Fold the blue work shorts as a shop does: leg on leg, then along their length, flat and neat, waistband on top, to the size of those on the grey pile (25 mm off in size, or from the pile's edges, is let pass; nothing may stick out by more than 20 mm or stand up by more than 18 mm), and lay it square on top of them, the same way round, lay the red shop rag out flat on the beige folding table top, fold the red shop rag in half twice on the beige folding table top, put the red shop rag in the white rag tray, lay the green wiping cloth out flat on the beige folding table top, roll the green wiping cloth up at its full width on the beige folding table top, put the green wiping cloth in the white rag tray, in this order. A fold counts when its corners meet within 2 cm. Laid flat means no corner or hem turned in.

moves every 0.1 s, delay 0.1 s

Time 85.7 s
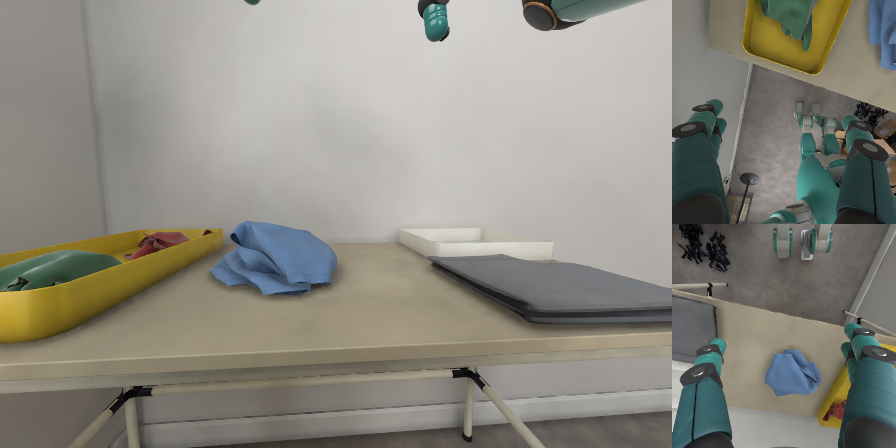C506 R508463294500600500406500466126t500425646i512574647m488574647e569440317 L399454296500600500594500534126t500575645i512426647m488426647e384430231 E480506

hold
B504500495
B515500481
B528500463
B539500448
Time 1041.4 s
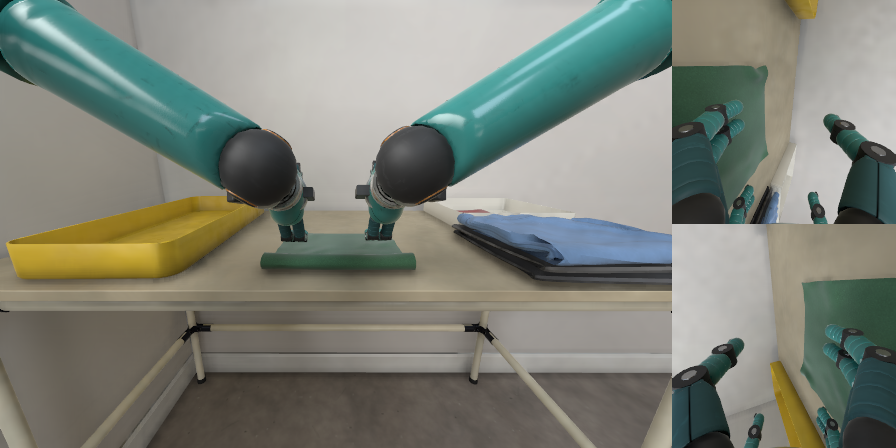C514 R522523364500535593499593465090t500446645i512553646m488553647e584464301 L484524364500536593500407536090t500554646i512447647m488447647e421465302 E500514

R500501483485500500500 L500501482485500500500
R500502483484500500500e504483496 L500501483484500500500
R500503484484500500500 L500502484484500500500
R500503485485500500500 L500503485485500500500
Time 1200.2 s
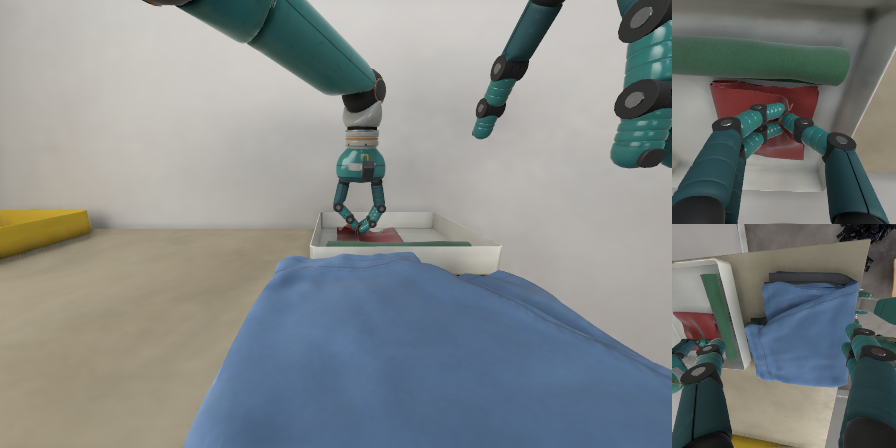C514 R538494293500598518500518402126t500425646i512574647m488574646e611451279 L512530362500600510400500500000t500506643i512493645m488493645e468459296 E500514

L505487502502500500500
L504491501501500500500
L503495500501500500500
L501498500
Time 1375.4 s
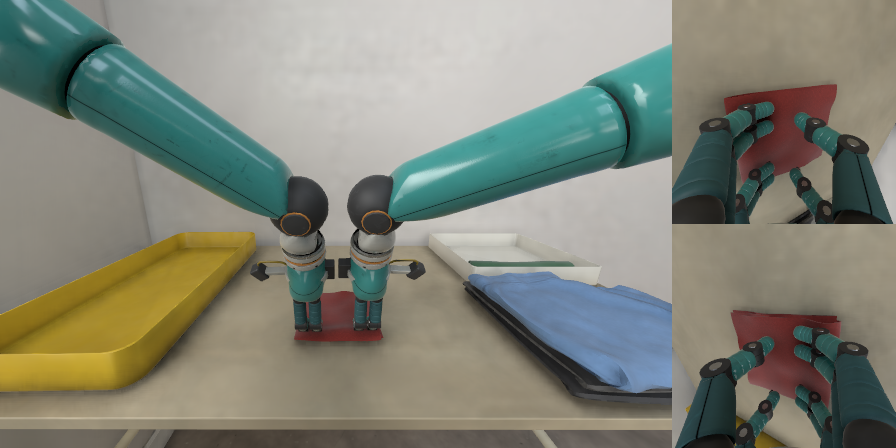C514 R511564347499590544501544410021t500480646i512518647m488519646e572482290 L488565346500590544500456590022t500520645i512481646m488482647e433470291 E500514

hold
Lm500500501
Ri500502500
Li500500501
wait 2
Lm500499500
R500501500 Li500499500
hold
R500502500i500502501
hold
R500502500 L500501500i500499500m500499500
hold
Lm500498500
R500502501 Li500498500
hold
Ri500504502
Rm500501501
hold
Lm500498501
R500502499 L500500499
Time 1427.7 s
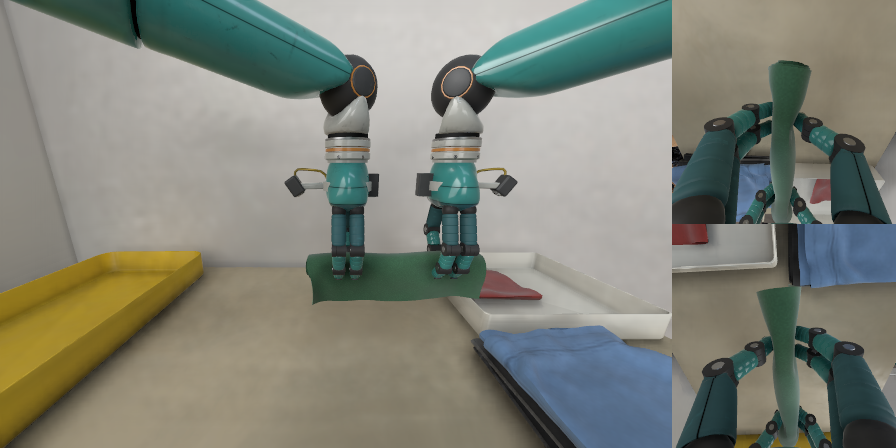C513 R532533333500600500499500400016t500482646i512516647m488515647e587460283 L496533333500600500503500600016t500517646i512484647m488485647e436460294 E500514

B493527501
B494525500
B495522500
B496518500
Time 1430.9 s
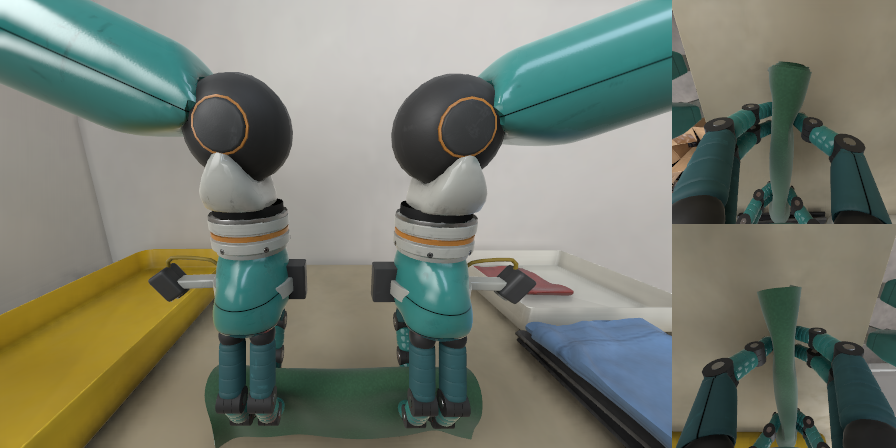C514 R519550292500600503499503400016t500482646i512516647m488515647e588466280 L483550292500600503502497600016t500517646i512484647m488485647e415460284 E500514

R500510495502500500500 L500510494502500500500
R500508495502499501500 L500509495502500500500
R500508495502500501500 L500508496502500500500
R500507495502500500500 L500507495502500500500
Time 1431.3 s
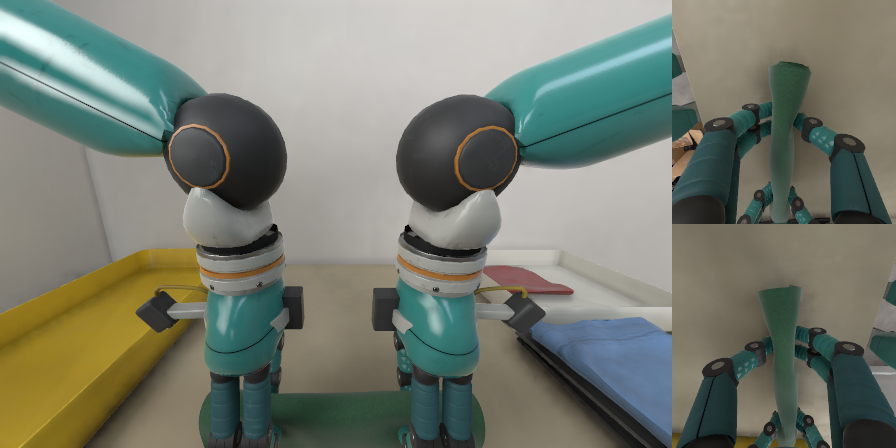C514 R519554289499600506500506400016t500482646i512516647m488515647e588469280 L483554290500600506502494600016t500517646i512484647m488485647e416462284 E500514

R499506494502500500500 L499506494502500500500
R500505493502500500500 L499505494502500500500
R500504493502500500500 L500505494502500500500
R500504494502500500500 L500504493502500500500
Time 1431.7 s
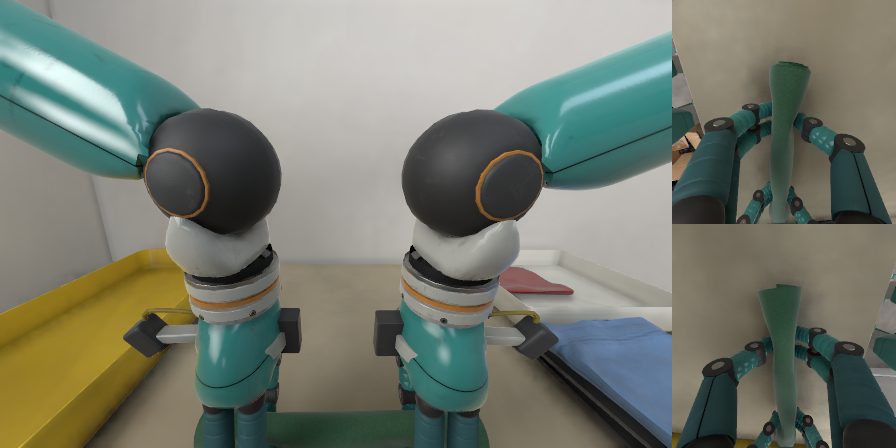C514 R519557287499600509500509400016t500482646i512516647m488515647e588471280 L483556287500600509502491600016t500517646i512484647m488485647e416463284 E500514

R500504494502500500500e497500501 L500504493502500500500
R500504493502500500500 L501504494502500500500
R500504494502500500500 L501505494502500500500
R501504494502500500500 L500505494502500500500
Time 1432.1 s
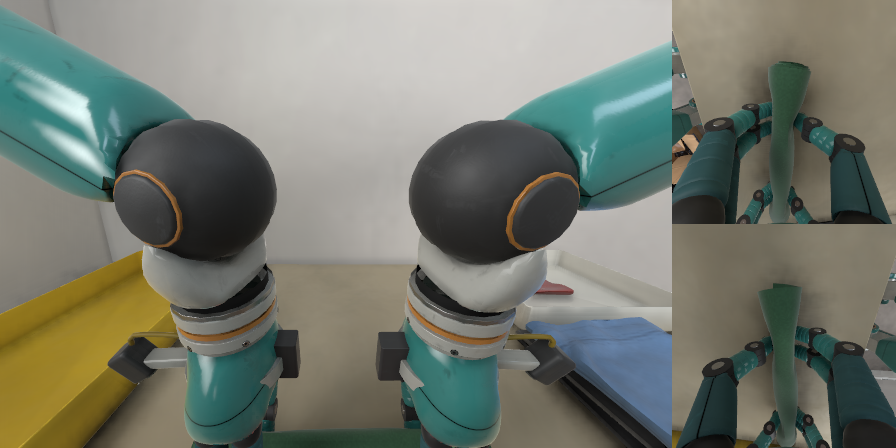C514 R518559284499599513500513401016t500482646i512516647m488515647e587471281 L483558285500599512502488599016t500517646i512484647m488485647e417465285 E500514

R500504494502500500500 L500504495502500500500
R500504495502500500500 L500504495502500500500
R500504495502500500500 L499504495502500500500
R500504496502500500500 L499503496502500500500
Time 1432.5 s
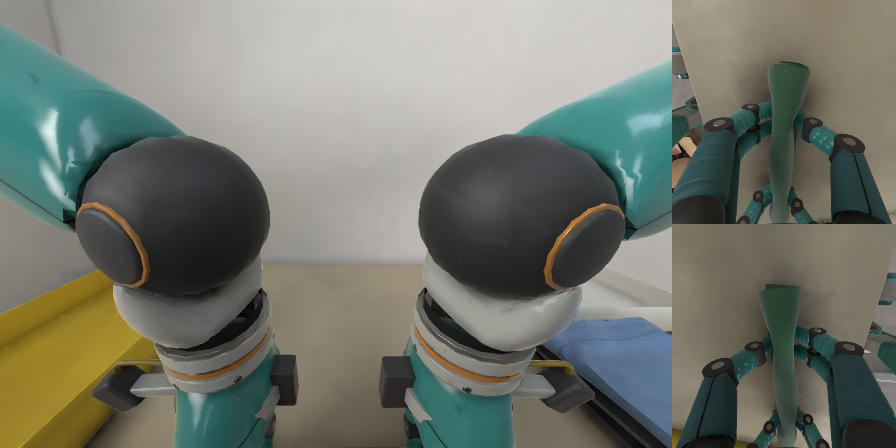C514 R519560282499599516500516401016t500482646i512516647m488515647e587473281 L483560282500599515502485599016t500517646i512484647m488485647e417467285 E500514

R500503496 L500503496
R500503496 L500503496
R500503497 L500503496
R500502498 L500503497
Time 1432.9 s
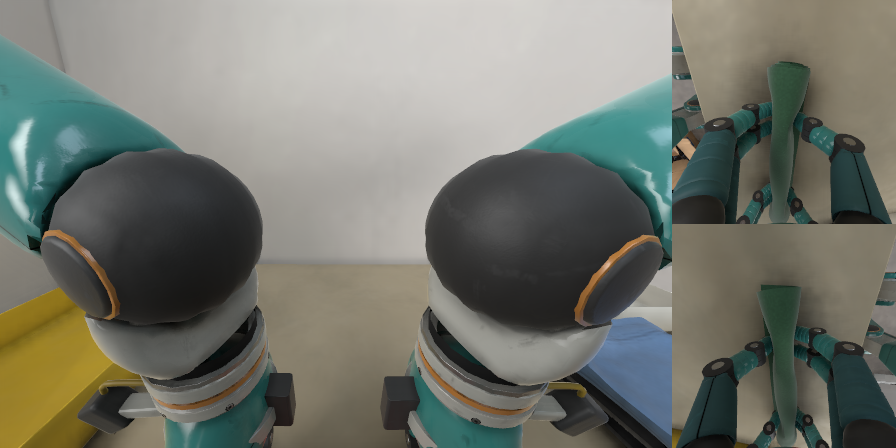C514 R518562280499599517500517401016t500482646i512516647m488515647e586475281 L482562281500599517502483599016t500517646i512484647m488485647e418468285 E500514

R500501498
hold
hold
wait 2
R500500500499500500500t500498500i500503500m500502500 L500501500499500500500t500502500i500497500m500497500
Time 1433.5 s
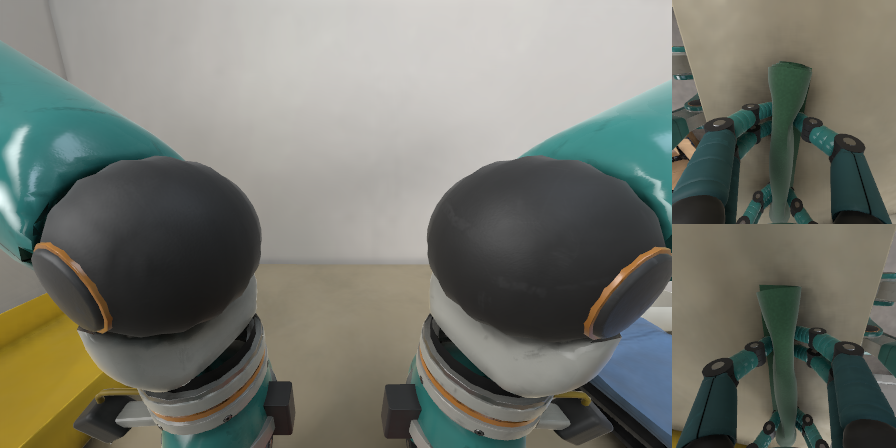C514 R518562279499599517500517401016t500482646i512516647m488515647e586475281 L482562280500599517502483599016t500517646i512484647m488485647e418469285 E500514

R500500501498500500500t500484502i500516502m500516502 L500501500498500500500t500516502i500483502m500483502
R500500501496500500500t500469501i500531501m500530501 L499500500496500500500t500531501i500469501m500469501
R500499501495500500500t500467499i500532500m500534499 L499499501495500500500t500534499i500468500m500468500
R500499502495500500500i500525498m500525498 L500499501495500500500t500524498i500474498m500474498
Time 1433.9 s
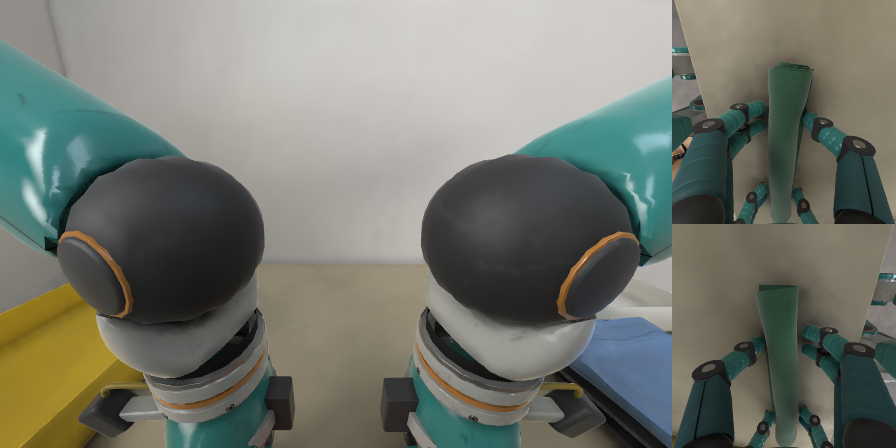C514 R518562279499599513500513401054t500463648i512535649m488533649e587475281 L482562280500599512502488599054t500537648i512466648m488466648e417469285 E500514

R500499501494500499500i500513498m500515498 L501499501494500500500i500481497m500484498
R500499501494500499500 L500498501494500500500i500493499m500493499
R500499501495500500500 L500498501495500500500m500498500
R500499501496500500500m500501500 L500499501496500500500i500502500
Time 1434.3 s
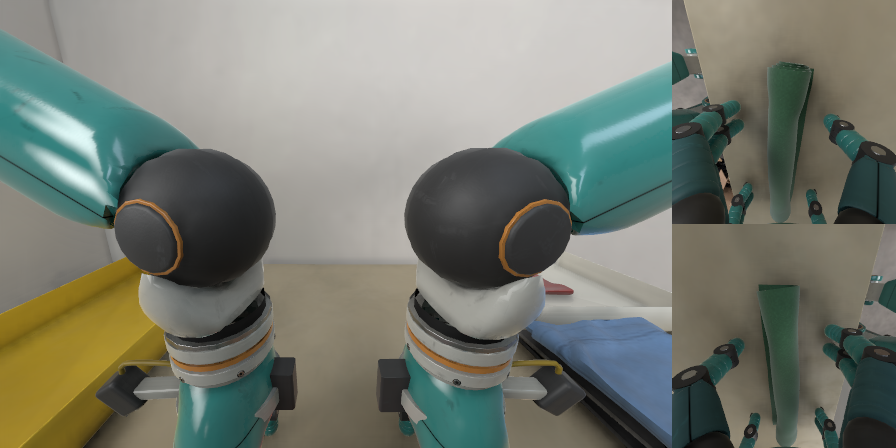C514 R518562280500600504500504400089t500446645i512552647m488553647e587474281 L482562280500600504502496600091t500554645i512445646m488446647e417468285 E500514

R500499500496500500500 L500499501497500500500i500502500m500501500
L500500500498500500500
hold
hold
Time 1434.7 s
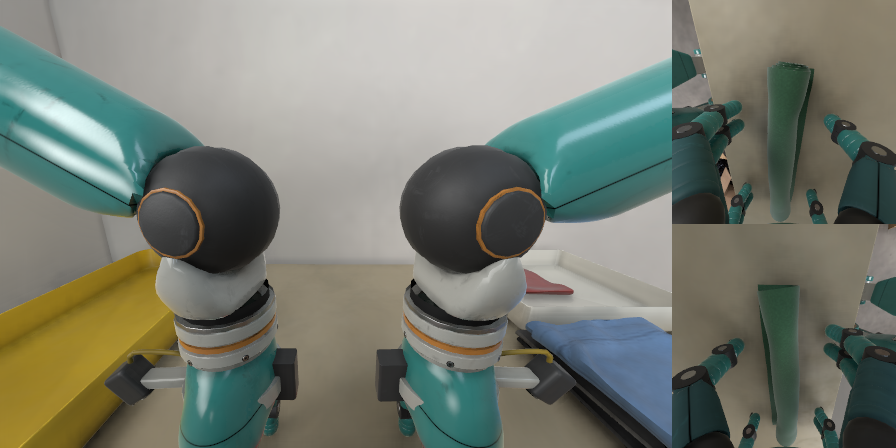C514 R518561280500600500500500400090t500446645i512553647m488553647e587474281 L482562280500600500502500600090t500554645i512447646m488447647e416468285 E500514

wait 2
R501499499497500500500 L500499500497500500500
R501498498494500500500 L499497499494500500500
R500497498491500500500 L499496499491500500500
R500496498489500500500 L499496498489500500500
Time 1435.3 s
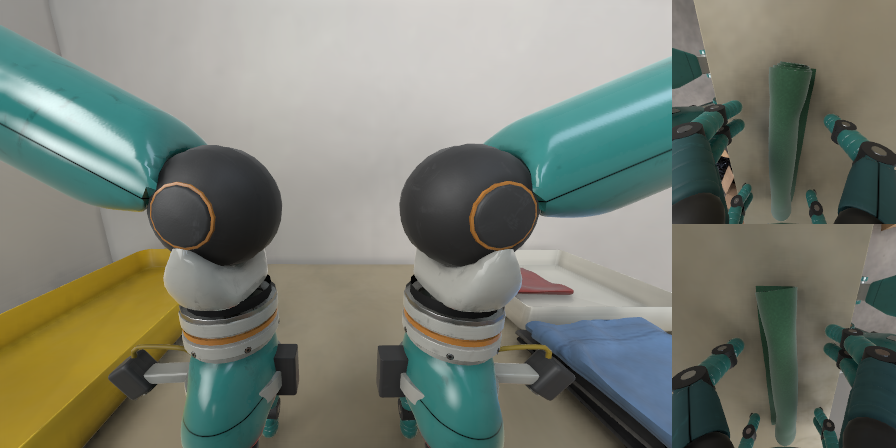C514 R519561279500600495500495400090t500446645i512553647m488553647e587473280 L482561280500600495502505600090t500554645i512447646m488447647e416468285 E500514

R500496498488500500500 L500496498488500500500e501500500
R500496498488500500500 L500496499488500500500
R500496497488500500500 L500496499488500500500
R500497498488500500500 L500497498487500500500
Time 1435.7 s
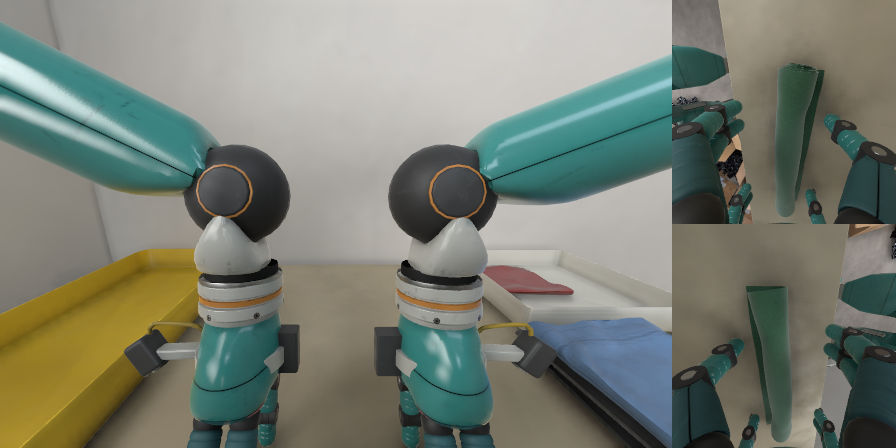C514 R519559278500598478500478402090t500446645i512553647m488553647e587474280 L482559279500598478502522598090t500554645i512447646m488447647e416468284 E500514

R500497499488500500500 L500497498488500500500
R501497499488500500500 L500498499488500500500
R500497498489500500500 L500499499489500500500
R500498498490500500500 L500499497490500500500
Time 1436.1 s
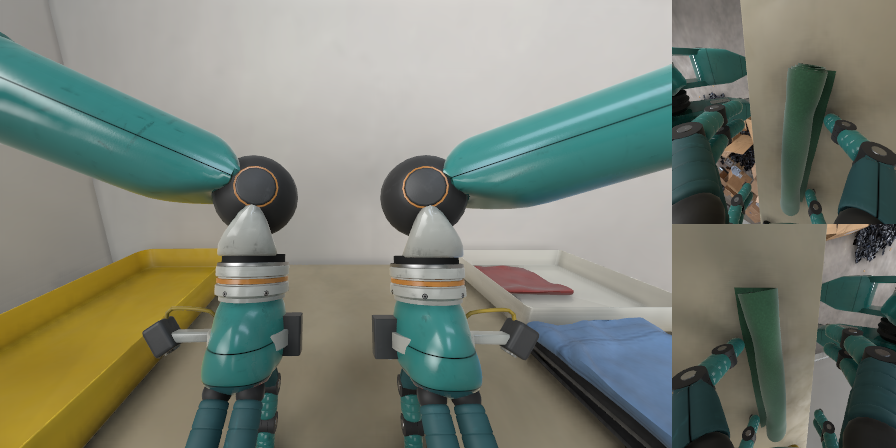C514 R519558277499592460500460408090t500446645i512553647m488553647e586477280 L482558278500592460502540592090t500554645i512447646m488447647e416472285 E500514

R500499496493500500500 L500499496493500500500
R500499493496500499500e498499501 L499499494496500500500
R501497492 L499497493
R501496493 L499495493
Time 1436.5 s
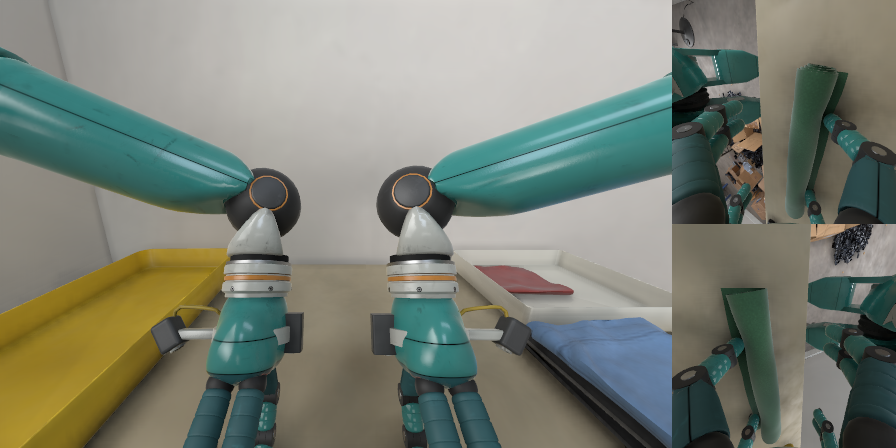C514 R519557274499587450500450413090t500446645i512553647m488553647e585479281 L482557276500586450502550586090t500554645i512447646m488447647e417475284 E500514

R500496494 L500495494
R500495494499500500500 L500496494499500501500
R500495494 L500495494e501495500
R500495494499500500500 L501495494499500500500
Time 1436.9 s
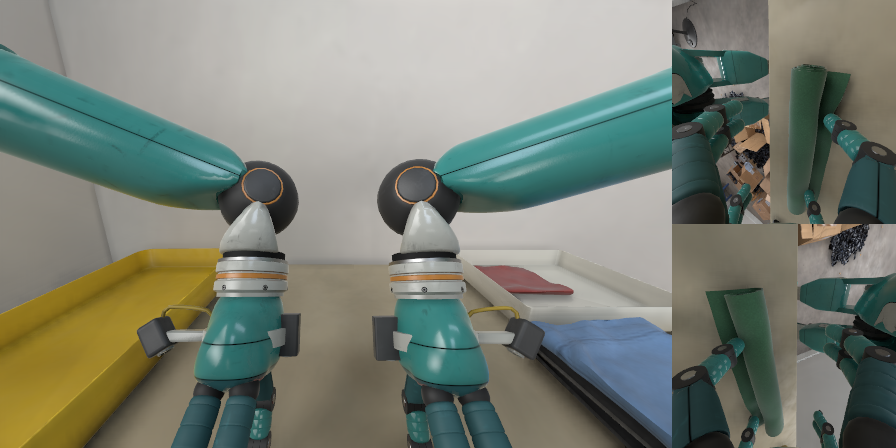C514 R519555271500586450500450414090t500446645i512553647m488553647e586478281 L482555273499586449501551586090t500554645i512447646m488447647e416474284 E500514

R500495493498500500500 L500495494498500500500
R500496492497500500500 L500496493497500500500
R500496493497500500500 L500496494497500500500
R501497494497500500500 L500496494497500500500
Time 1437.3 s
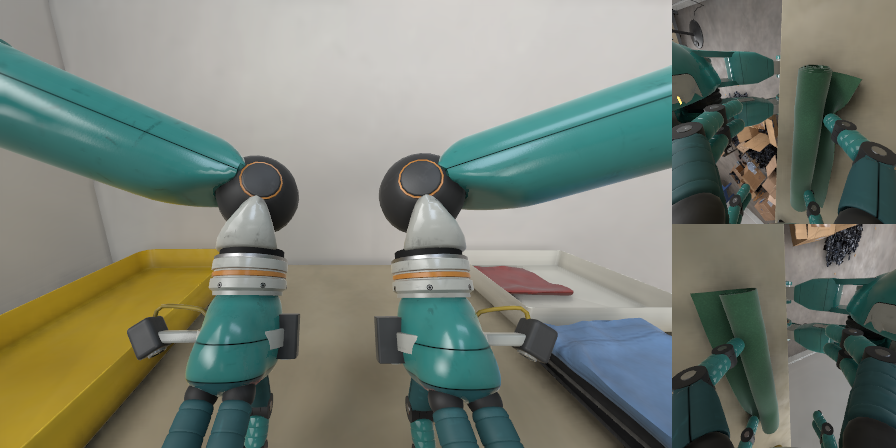C514 R519553268500585447500447415090t500446645i512553647m488553647e586477280 L482553270499585447501553585090t500554645i512447646m488447647e416473284 E500514

R501497493496500500500 L500497493496500500500
R500497493496500500500 L500498493496500500500
R499498493496500500500 L500498493496500500500
R499499493496500500500 L501497493496500500500
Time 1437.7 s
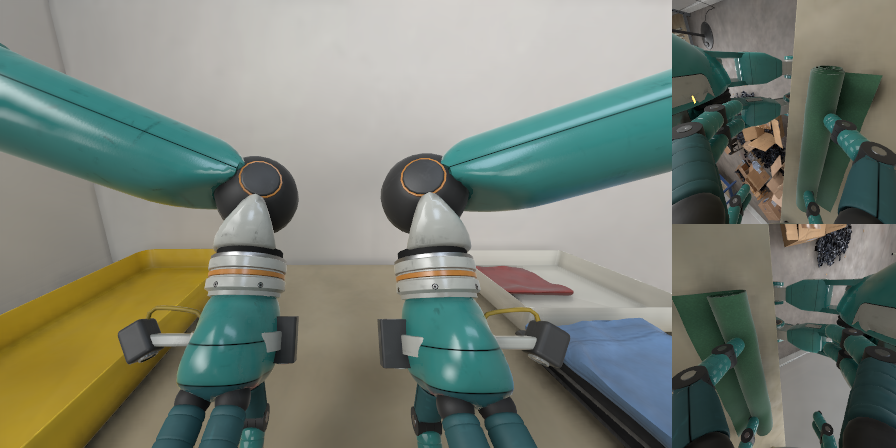C514 R519552265500582443500443418090t500446645i512553647m488553647e587478280 L482552267499582442501558582090t500554645i512447646m488447647e415474284 E500514

R500499494496500500500 L501498494497500500500
R500498496497500500500 L500499496498500500500
L500499498498500500500
R500500500
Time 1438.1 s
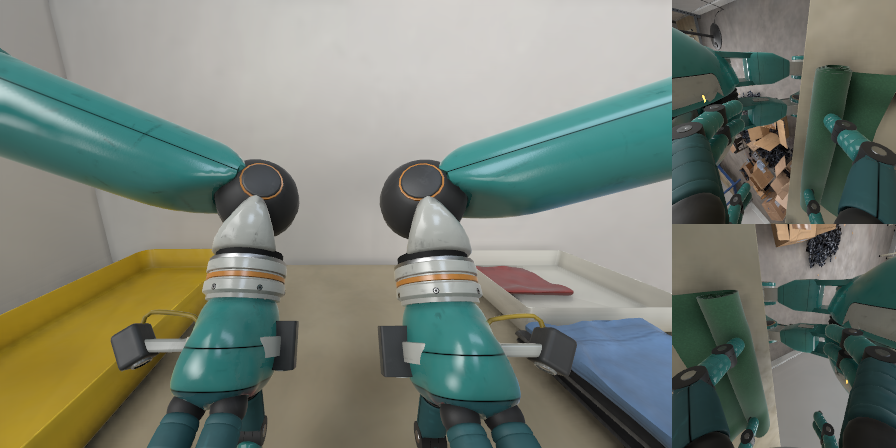C514 R519551263500579439500439421090t500446645i512553647m488553647e587479280 L482551264499579439501561579090t500554645i512447646m488447647e415475284 E500514

hold
hold
L500497499503500500500
L500495498505500500500e497488500
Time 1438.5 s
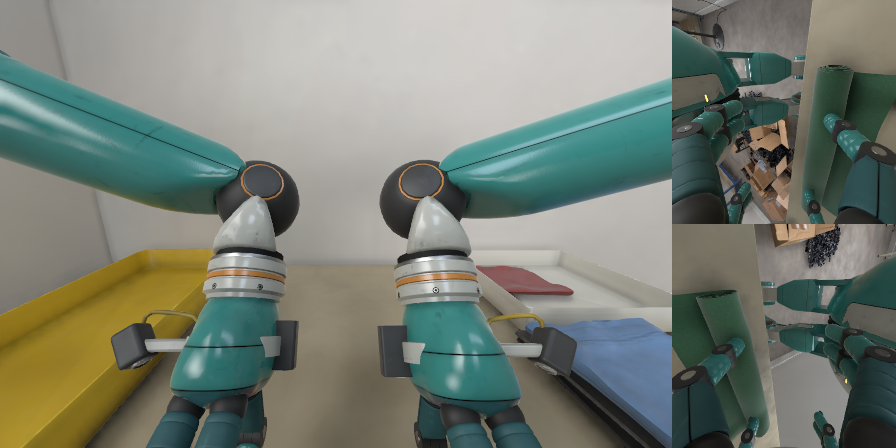C514 R519551263500579438500438421090t500446645i512553647m488553647e587479280 L482550264499579438501562579090t500554645i512447646m488447647e415475284 E500514

L500496501508500500500
L500500505511500500500
L500503510513500500500
L500507513513500500500
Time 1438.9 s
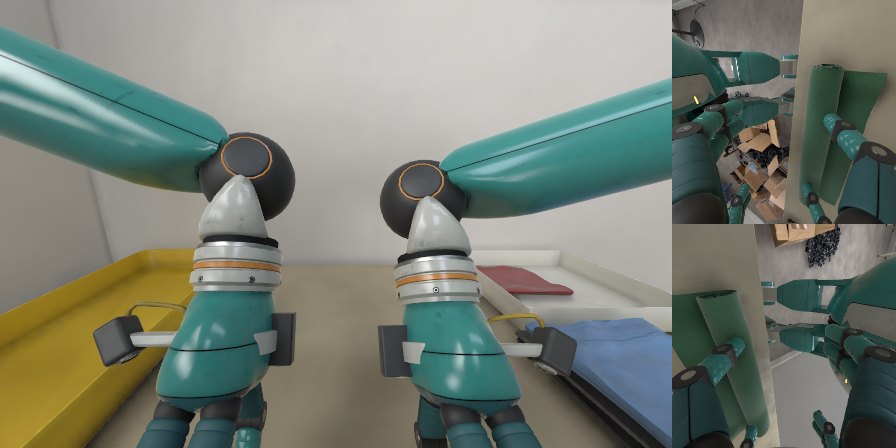C514 R519551263500579438500438421090t500446645i512553647m488553647e587479280 L482550266499587450501550587090t500554645i512447646m488447647e414470284 E500514

L500510510511500500500
L499513504509500500500
L500514501507500500500
L500513500506500499500e502500501
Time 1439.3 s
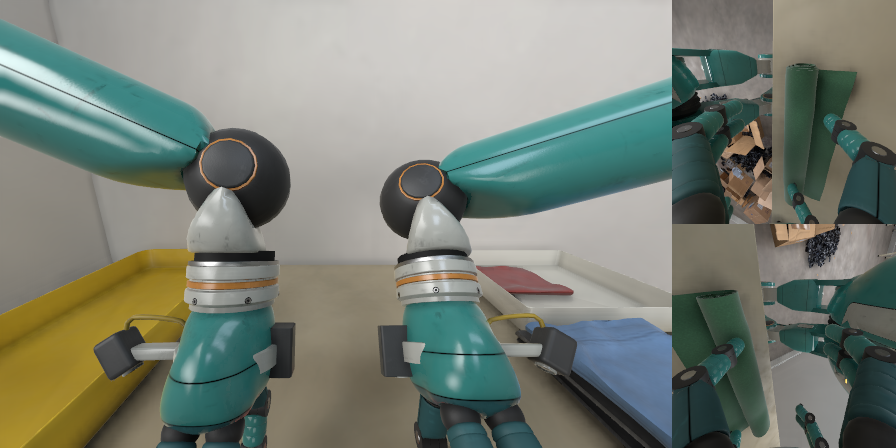C514 R519551263500579438500438421090t500446645i512553647m488553647e587479280 L482555269499593464502536593090t500554645i512447646m488447647e414468284 E500514

L500511500505500500500
L500508500504500500500
L500506499
L499505499501500500500
